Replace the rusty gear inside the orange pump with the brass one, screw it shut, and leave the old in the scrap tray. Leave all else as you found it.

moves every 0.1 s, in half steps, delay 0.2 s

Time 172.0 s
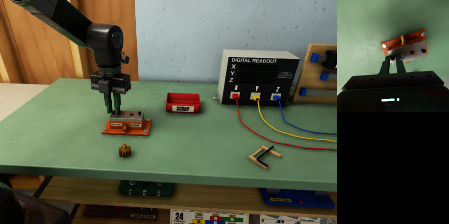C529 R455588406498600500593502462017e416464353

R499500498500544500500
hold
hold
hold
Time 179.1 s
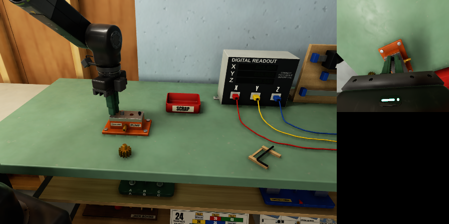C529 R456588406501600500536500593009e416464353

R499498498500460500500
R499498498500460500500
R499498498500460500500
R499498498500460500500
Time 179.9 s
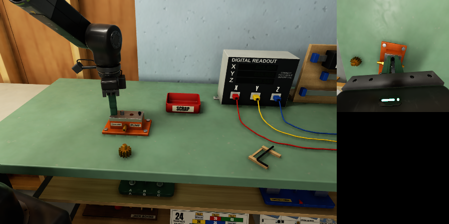C529 R456588407501600500475500597009e416464353

R499498498500462500500
R499498498500476500500
hold
hold
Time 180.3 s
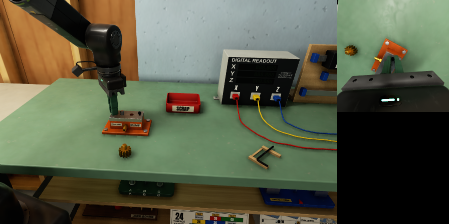C529 R456588407501600500447500585009e416464353

R499498498500500500507
hold
hold
hold
hold
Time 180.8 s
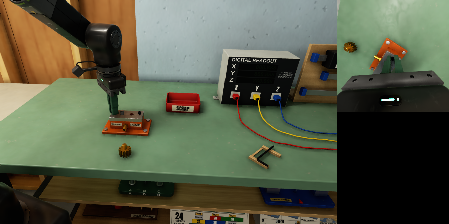C529 R456588407501600500444500583013e416464353

hold
R499500498500526500500
R500500500500574500500
R500500500500608500500
R499500498500618500500
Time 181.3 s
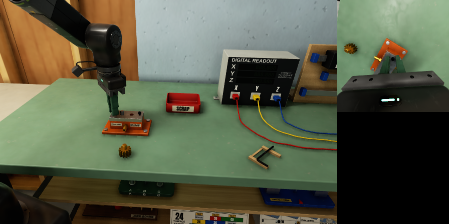C529 R455588407501600500451500587016e416464353

R499500496500618500500
R499498498500618500500
R500498500500618500500
R500500500500618500500
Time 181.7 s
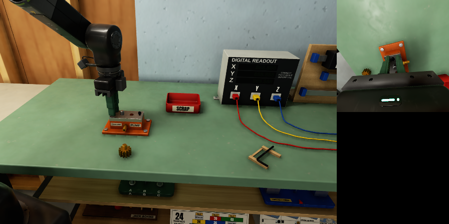C529 R456588406500600500533500594016e416464353

R499500498500618500500
R499500498500618500500
R499498498500618500500
R499498498500618500500
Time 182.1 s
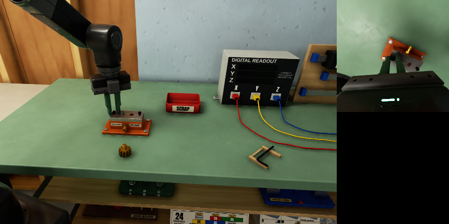C529 R456588406500600500594500533016e416464353

R499500498500618500500
R500500500501618502500
R500500500501592502500
R499498498500544500500
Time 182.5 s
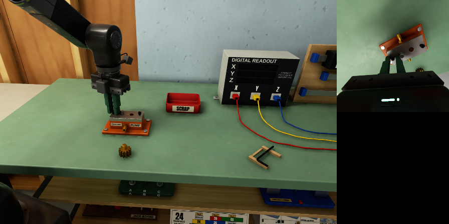C529 R455588406500600500585500447016e416464353

hold
hold
hold
hold
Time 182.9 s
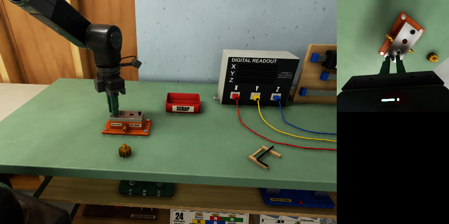C529 R455588406499600500556501417016e416464353

R500500500502500499497
hold
R499498498500500500500
R499498498500500500497
hold
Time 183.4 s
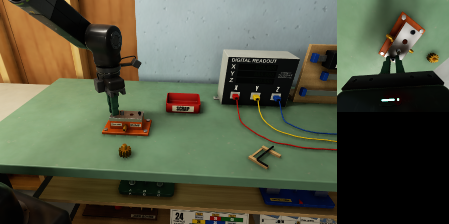C529 R455588406500600501556501417013e416464353

R499500498500500500497
hold
hold
hold
hold
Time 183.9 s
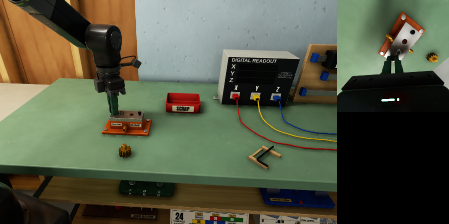C529 R455588406500600501556501417009e416464353

hold
hold
R499500498500476500500
R499498498500430500500
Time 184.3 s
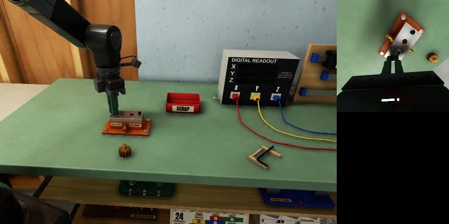C529 R455588406500600501556501417009e416464353

R499498498500400500500
R499498498500392500500
R499498498500390500500
R499498498499388498500
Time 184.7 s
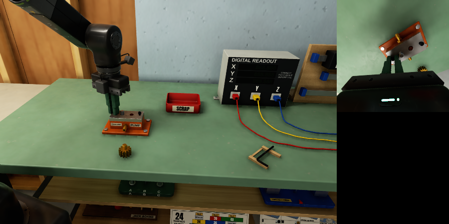C529 R455588406499600500591501459009e416464353

R499498498499390498500
R499498498500390500500
R499498498500390500500
R499498498500390500500
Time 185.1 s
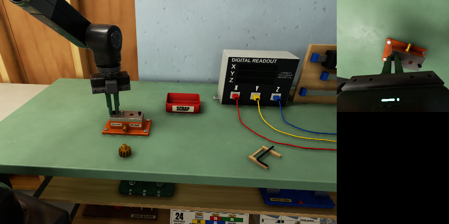C529 R456588406500600499592500540009e416464353

R499498498500390500500
R499498498500390500500
R499498498500390500500
R499498498500390500500
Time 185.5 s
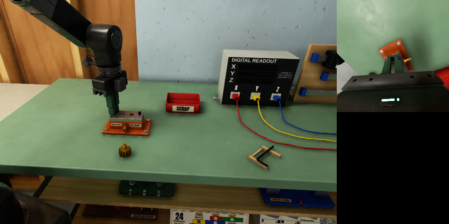C529 R456588406500600499532500595009e416464353

R499498498502390499500
R499498498502414499500
R499500498500458500500
hold
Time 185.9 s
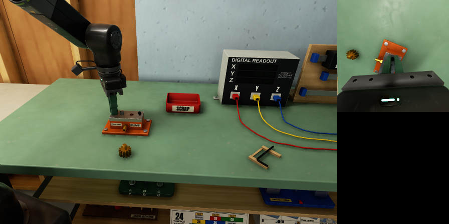C529 R456588407501600500453500588009e416464353

hold
R499496498500500500500
hold
hold
R499498498500500500508
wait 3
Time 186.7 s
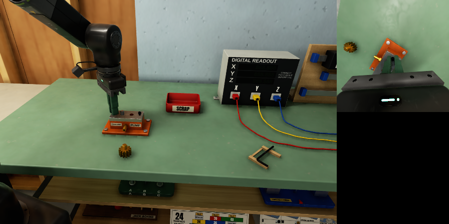C529 R456588407501600500443500582009e416464353

hold
hold
hold
R499500498500522500500
R499500498500570500500
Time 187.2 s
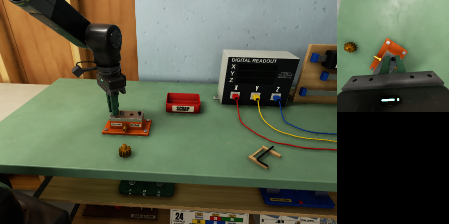C529 R455588407501600500443500582017e416464353

R499500498500606500500
R500500500500616500500
R502498499500618500500
R500498497500618500500
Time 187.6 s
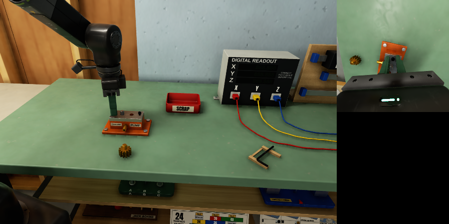C529 R456588407500600500486500599017e416464353

R499500498500618500500
R497500500500618500500
R497498500500618500500
R499498498500618500500
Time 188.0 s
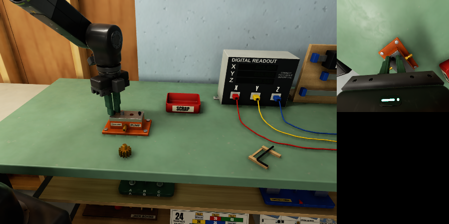C529 R456588406500600499568500573017e416464353

R500500500500618500500
R500500500500618500500
R499500498500618500500
R500498497500618500500
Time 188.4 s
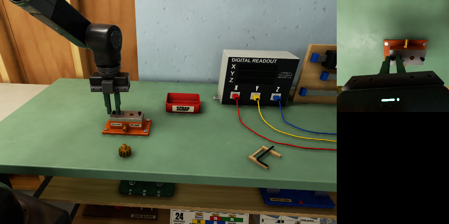C529 R455588406500600500600500492017e416464353

R499498498502596499500
R499498498502548499500
R499500498501512502500
hold
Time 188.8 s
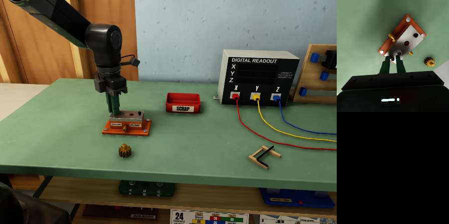C529 R455588406500600500561500421017e416464353

R500500500500500500500
hold
R499498498
hold
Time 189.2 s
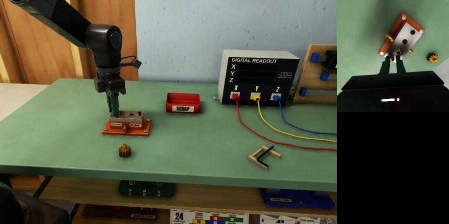C529 R455588406499600501556501417017e416464353

hold
R499500498500500500497
hold
hold
R500498500
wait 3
R499500498500500500497
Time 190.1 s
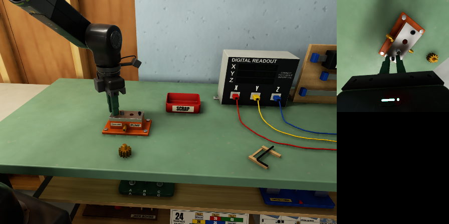C529 R455588406500600500557501418015e416464353

hold
R499498498500500500497
hold
hold
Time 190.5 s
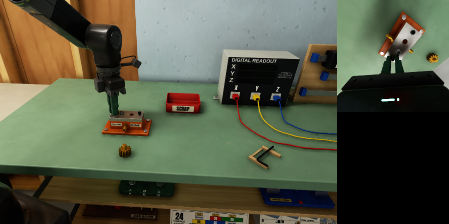C529 R455588406500600500557501418009e416464353

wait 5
R499498498500478500500
R499498498500436500500
R499498498500404500500
R499498498500392500500
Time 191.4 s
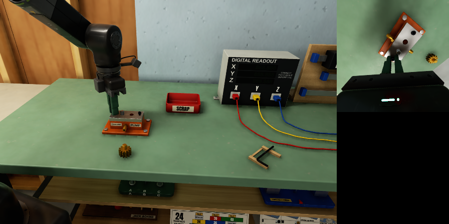C529 R455588406499600500562500421009e416464353

R499498498500390500500
R499498498500388500500
R499498498500388500500
R499498498502390499500
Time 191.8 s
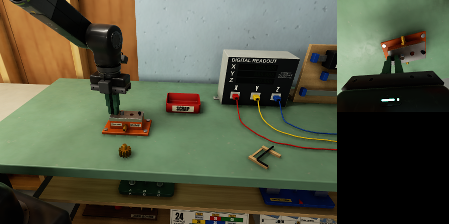C529 R455588406499600500599501487009e416464353

R499498498502390499500
R499498498500390500500
R499498498499390498500
R499498498500390500500
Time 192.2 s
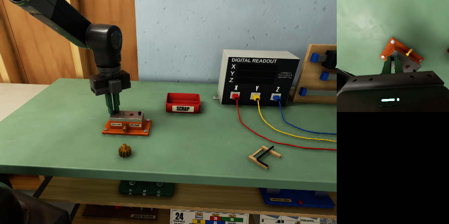C529 R456588406500600500575500566009e416464353

R499498498500390500500
R499498498500390500500
R499498498500390500500
R499498498500412500500
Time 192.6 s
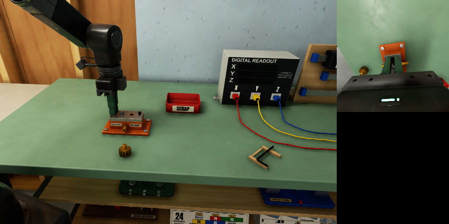C529 R456588407500600500502500600009e416464353

R499498498502454499500
hold
hold
R499498498500500500500
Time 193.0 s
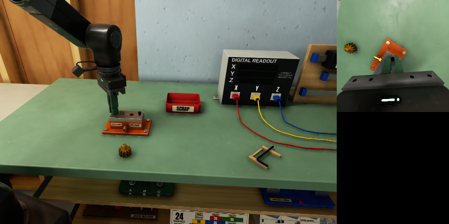C529 R456588407501600500444500583009e416464353

R499496498
hold
hold
R499498498500500500508
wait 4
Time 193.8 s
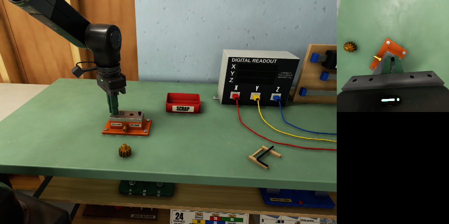C529 R456588407501600500443500582009e416464353

hold
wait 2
R499500498500518500500
R499500498500564500500
R500500500500602500500
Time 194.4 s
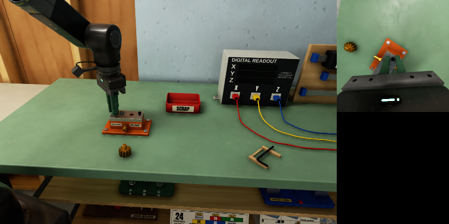C529 R455588407501600500443500582017e416464353

R502498499500616500500
R500498497500618500500
R499500498500618500500
R497500500500618500500
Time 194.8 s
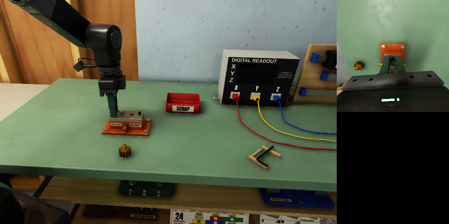C529 R456588407501600500505500600017e416464353

R499498498500618500500
R499498498500618500500
R500500500500618500500
R500500500500618500500
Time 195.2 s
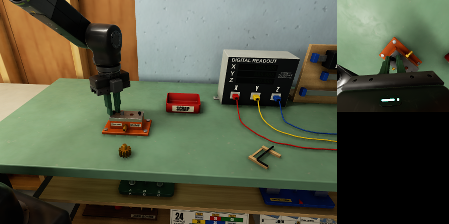C529 R456588406500600499581500559017e416464353

R499500498500620500500
R499498498500618500500
R499498498500618500500
R499498498502600499500
